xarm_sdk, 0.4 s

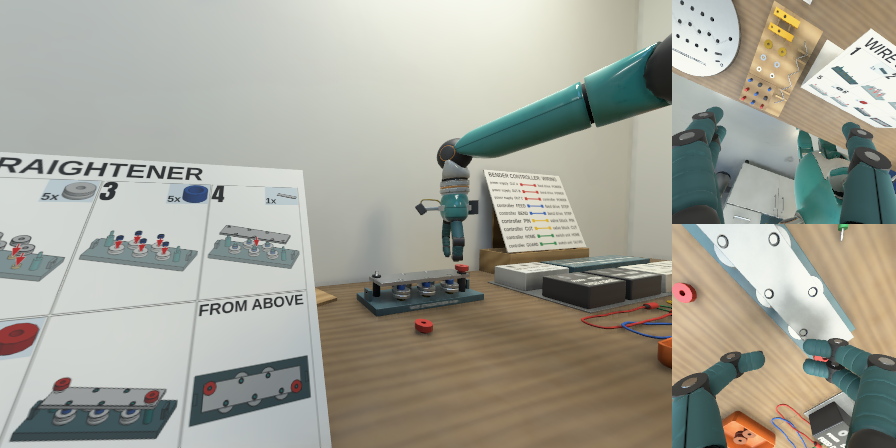R 379 -598 104, -1 -2 -100, 47 -88 1, 37, tips 0 -28 130, 12 26 131, -12 27 131. L 487 283 377, 0 0 -100, 0 -100 0, 126, tips 0 75 145, 12 -74 147, -12 -74 147. Base. Head -41 2. Camera 175 -60 203, 75 -66 -4, -66 -75 0
right.set_servo_cartesian([378.5, -597.7, 103.6, 179.4, 0.9, 28.0])
right.set_gripper_position(249)
right.move_thumb(0.0, -27.6, 129.8)
right.move_index(11.5, 26.3, 130.6)
right.move_middle(-11.5, 26.6, 130.6)
left.set_servo_cartesian([487.3, 283.3, 376.6, -180.0, 0.1, 0.1])
left.set_gripper_position(850)
left.move_thumb(0.0, 75.1, 145.4)
left.move_index(11.5, -74.1, 146.5)
left.move_middle(-11.5, -74.1, 146.5)
base.move(0.0, 0.0, 0.0)
head.move(-41.3, 2.1)

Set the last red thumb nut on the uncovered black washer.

right.set_servo_cartesian([374.1, -553.2, 103.6, 180.0, 0.5, 78.7])
right.set_gripper_position(248)
right.move_thumb(0.0, -27.5, 129.8)
right.move_index(11.5, 26.8, 130.5)
right.move_middle(-11.5, 26.5, 130.6)
left.set_servo_cartesian([487.3, 283.3, 376.7, -180.0, 0.1, 0.1])
base.move(0.0, -0.1, 0.0)
head.move(-41.2, 2.1)
